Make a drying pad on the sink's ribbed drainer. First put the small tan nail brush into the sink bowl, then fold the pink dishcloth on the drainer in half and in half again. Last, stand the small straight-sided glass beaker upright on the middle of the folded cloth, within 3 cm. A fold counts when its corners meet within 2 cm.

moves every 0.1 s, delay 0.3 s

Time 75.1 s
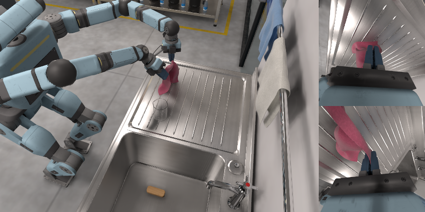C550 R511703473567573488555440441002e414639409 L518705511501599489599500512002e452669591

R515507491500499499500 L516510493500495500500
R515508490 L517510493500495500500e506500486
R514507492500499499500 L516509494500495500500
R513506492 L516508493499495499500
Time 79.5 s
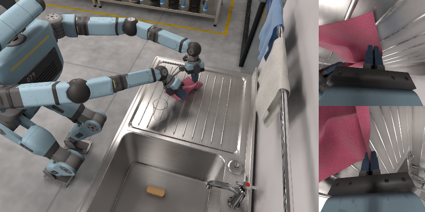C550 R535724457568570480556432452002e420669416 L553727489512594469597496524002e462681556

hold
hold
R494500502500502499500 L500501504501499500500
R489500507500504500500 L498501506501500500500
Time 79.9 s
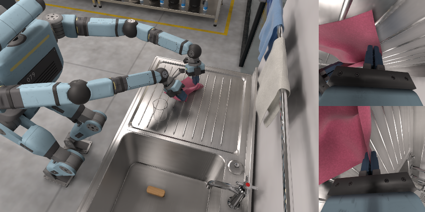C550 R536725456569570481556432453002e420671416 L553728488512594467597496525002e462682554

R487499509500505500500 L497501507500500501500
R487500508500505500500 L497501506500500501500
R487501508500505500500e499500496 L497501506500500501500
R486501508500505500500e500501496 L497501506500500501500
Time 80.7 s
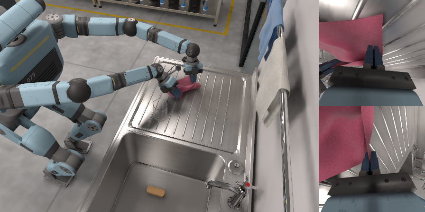C550 R528726463565571472551432448002e420669417 L550729490508594466598498519002e461683559

L503501503
hold
R498498500 L502499504500497500500
R495492501502500499500 L494492507499493503500
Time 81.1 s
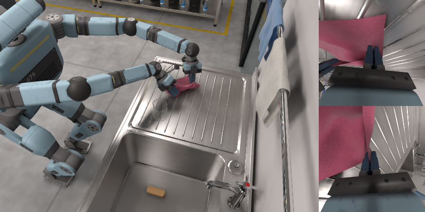C550 R525726464564571469550432446002e420669418 L549729491507594466599499517002e461683560

R492485501504500499500 L485484510498488505500e495493527
R491481501504500499500 L480480511497487506500e494491531
R490481501504500498500 L479479511496488506500e494490530
R490482501504500498500 L478480510496488507500
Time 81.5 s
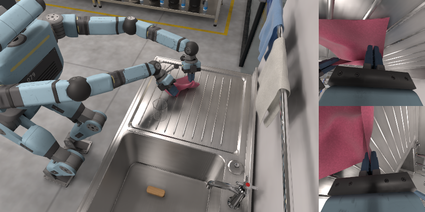C550 R524724465564571471550433445002e420667417 L546726492506594466597502522002e460683563

R491482500504501499500 L477481509496488507500
R490481501505501499500 L477480508497488507500
R489481501504500499500 L476479507497488507500
R488481501504500499500 L475478507496488507500
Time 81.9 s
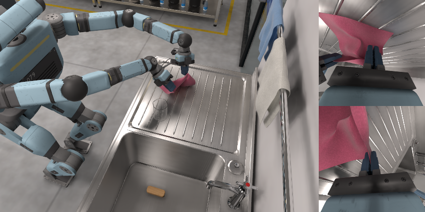C550 R520716465565572474548435441002e419660411 L536717496504592461592512538002e457679576

R488481501504501499500 L475478508496488507500
R488481501503500499500 L474479508497488508500
R487481501502499500500 L474479507497487508500e489491522
R486481500501498500500 L474479506496487509500e489490521
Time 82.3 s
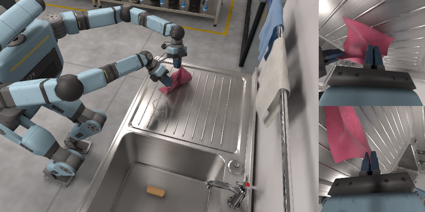C550 R515707466566572479547438437002e418653405 L525708500503590457582523552002e453677588

R485481499501498500500 L473478505496487509500
R484481499502498501500 L472478504497487509500
R483481499 L471477504497487509500
R483480499501499500500 L471477503497486509500
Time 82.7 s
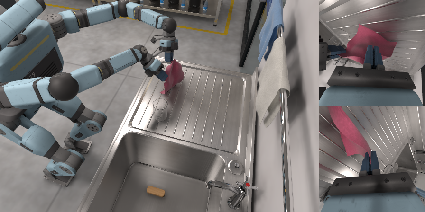C550 R509699467567572483549439437002e416646399 L513699502500588453568534564002e449674597

R482480500501499500500 L470477503496486509500
R481480499501499501500 L469477502496487509500
R482481499501499501500 L471479502497488508500
R490488498501500500500 L483487501498492505500
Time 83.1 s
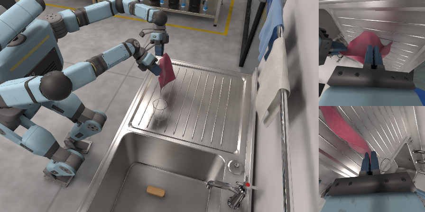C550 R501690468568573487551441438002e414640394 L500690502498586449551545574002e444671604

L495495502499496502500
hold
hold
hold
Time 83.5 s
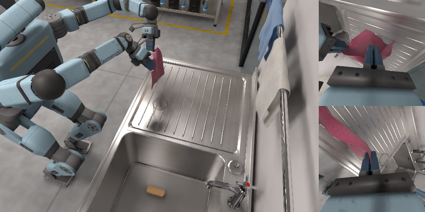C550 R494683469568573490553442438002e411634390 L490683502498584446537551577002e440670609

hold
hold
hold
hold
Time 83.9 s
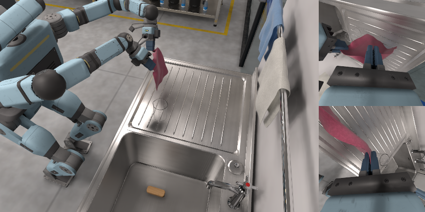C550 R494683469568573490553442438002e411634389 L490683502497584446537551577002e440670609

hold
hold
hold
hold
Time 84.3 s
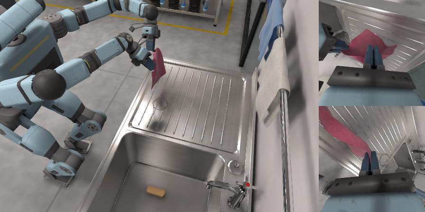C550 R494683469567573490553442438002e411634389 L490683502497584446537551577002e440670609

hold
hold
hold
hold
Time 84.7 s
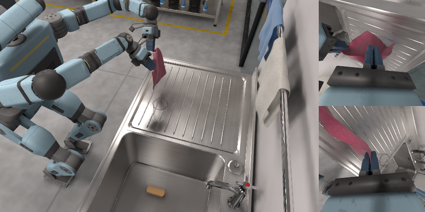C550 R494683469567573490553442438002e411634389 L490683502497584446537551577002e440670609

hold
hold
hold
hold
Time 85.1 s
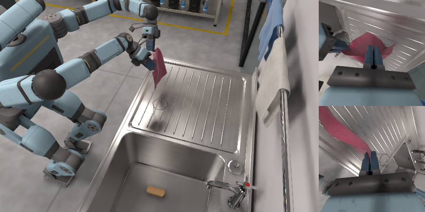C550 R494683469567573490553442438002e411634389 L490683502497584446537551577002e440670609

hold
hold
hold
hold
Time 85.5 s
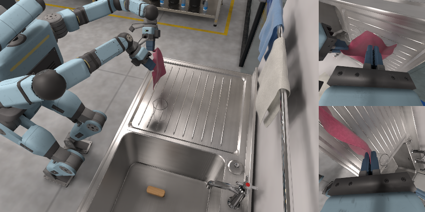C550 R494683469567573490553442438002e411634389 L490683502497584446537551577002e440670609

hold
hold
hold
hold
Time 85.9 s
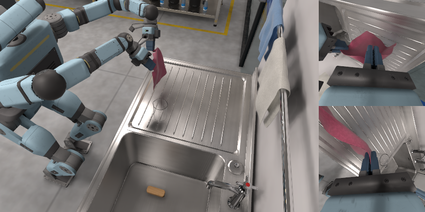C550 R494683469567573490553442438002e411634389 L490683502497584446537551577002e440670609

hold
hold
R502508497500502500500 L502506501500498501500e499499501
R503516497500503500500 L503514501e499500501
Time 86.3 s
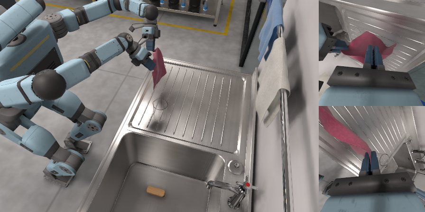C550 R494683469567573490553442438002e411634389 L490683502497584446537551577002e440670609

R504519496500504500500 L505517501
R505518497500504500500 L506516501500499501500
R506517497 L507516500500499502500
R507517496500503500500 L510516499
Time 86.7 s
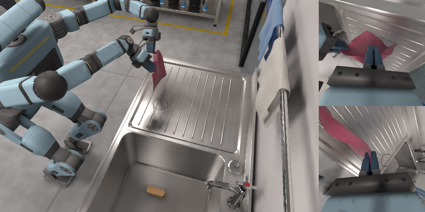C550 R495687469567573489552442437002e411636390 L491687502497584446537551578002e440670609

R510517495 L513515498
R514517494 L517515498
R519516493 L521514497
R523516492 L525514495
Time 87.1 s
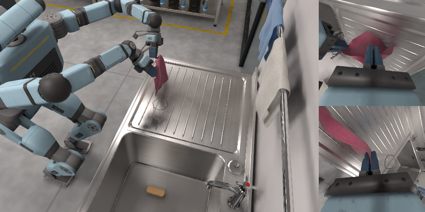C550 R497694468567573487550442436002e413640392 L494693501495584446536552577002e441673608

R524515491e505512508 L526514495
R523515491 L525513495
R521513492 L523512496
R519513493 L521512497
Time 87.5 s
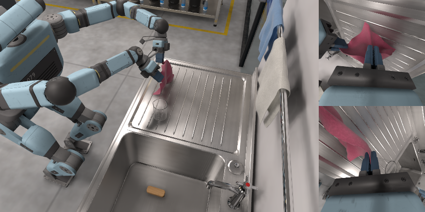C550 R506701466567573487550443435002e415646394 L504701498495584446536552577002e445675603

R518513494 L520511497
R518512494 L519510498e506500489
R517511494 L518510498
R515510494 L517508498
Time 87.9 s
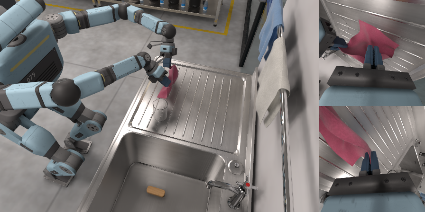C550 R514707464567573487550443435002e417651397 L513707496495584446536552577002e449678596

R509507495 L510506499
L504502501
hold
hold
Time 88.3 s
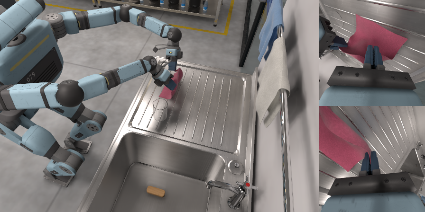C550 R521711462567573487550443435002e419657401 L520711494495584446536552577002e452679591

hold
R495502500499501500500 L498501504501501498500
R489503502498500501500 L494502507501504496500
R488503503498500501500 L492503508502506495500
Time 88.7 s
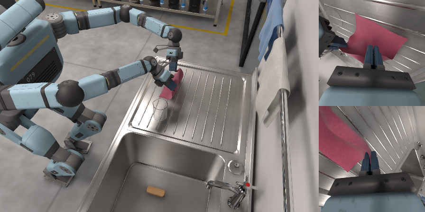C550 R521711462567573487550442435002e419657401 L521711494496584446536552577002e452679590

R489505503498500500500 L493505507502506495500
R490506502498499500500 L496506506502505495500
R491507502498499501500 L497507506502506495500
R492508502497499501500 L497508507502509493500
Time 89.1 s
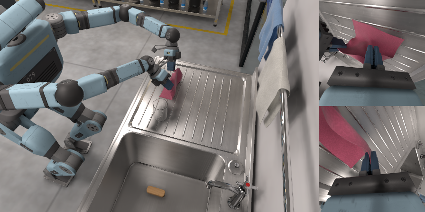C550 R517712464566573485551441437002e418656400 L518712497497586448546547575002e451679593

R492510502497498501500 L498510507503511491500
R493511502497498501500 L499512506504511490500
R494513501497498501500 L500514505504511490500
R495515502497498501500 L500515506503512490500
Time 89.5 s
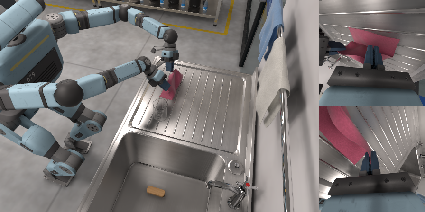C550 R513715465566573484553439441002e418655400 L516716499499587451560540570002e449680595

R496514502497498501500 L501515506503511490500e498501504
R497509501 L501510504502506494500
hold
L500499500
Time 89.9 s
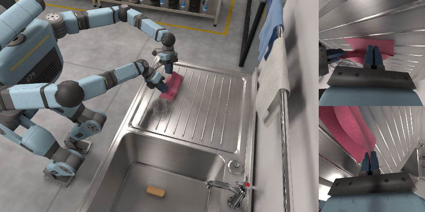C550 R510721466566573484556437446002e419657400 L516722501504589456577525559002e448682597

L500499500500500500500
hold
hold
R500504499498498500500 L502503501501502498500
R500508499496497501500 L504506501502505496500
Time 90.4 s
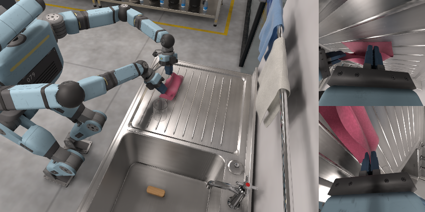C550 R510722466566573483557437447002e419658400 L516724502506590457580522556002e448682598

R499509500496496501500 L505507502502506496500
R499509500496496501500 L505507502502506496500
R499509499496496501500 L504507502503506495500
R499509499496497501500 L504507502503506495500
